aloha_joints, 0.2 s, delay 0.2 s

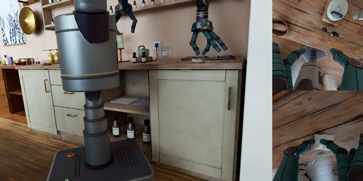R joints -29 73 -27 62 9 54 78, 818 68 977, -2 1 -100, 43 -90 -2, 18, tips 0 -25 232, 37 164 207, 0 22 234, -37 155 214. L joints -79 14 -121 135 -4 38 116, 335 476 1188, 1 1 -100, 90 -43 1, 104, tips 0 68 232, 37 -160 210, 0 -65 234, -37 -164 207. Torso joints 242. Camera -14 -1203 992, 24 95 -20, 97 -25 -5
[-1.372, 0.250, -2.107, 2.358, -0.070, 0.665, 2.025, 0.52, 0.000, 0.068, 0.232, 0.037, -0.160, 0.210, 0.000, -0.065, 0.234, -0.037, -0.164, 0.207, -0.504, 1.271, -0.465, 1.088, 0.162, 0.950, 1.358, 0.09, 0.000, -0.025, 0.232, 0.037, 0.164, 0.207, 0.000, 0.022, 0.234, -0.037, 0.155, 0.214, 0.242]

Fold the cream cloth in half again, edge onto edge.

[-1.373, 0.250, -2.108, 2.358, -0.069, 0.665, 2.025, 0.52, 0.000, 0.068, 0.232, 0.037, -0.165, 0.205, 0.000, -0.065, 0.234, -0.037, -0.163, 0.207, -0.519, 1.284, -0.492, 1.086, 0.195, 0.939, 1.475, 0.09, 0.000, -0.024, 0.231, 0.037, 0.164, 0.206, 0.000, 0.022, 0.234, -0.037, 0.159, 0.211, 0.242]
